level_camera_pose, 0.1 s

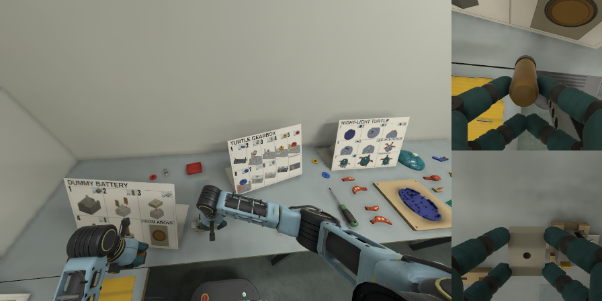R -52 663 222, -1 100 1, -99 -1 -10, 28, tips 19 -22 130, 19 22 131, -19 22 131, -19 -22 130. L -302 615 94, 0 100 0, 98 0 18, 16, tips 19 14 131, 19 -18 131, -19 -6 127, -19 5 128. Base. Camera 741, 0 72 70, 100 0 0
R487666305499600501401499490028t500500500i500500500m500500500r500500500 L424654274500600500598500518016t500500500i500500500m500500500r500500500 B500500500

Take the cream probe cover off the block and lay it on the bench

R501670301500600500401500490013t500511497i500482494m500483494r500517494 L425654274500600500598500518001t500489496i499520492m500509496r500491496
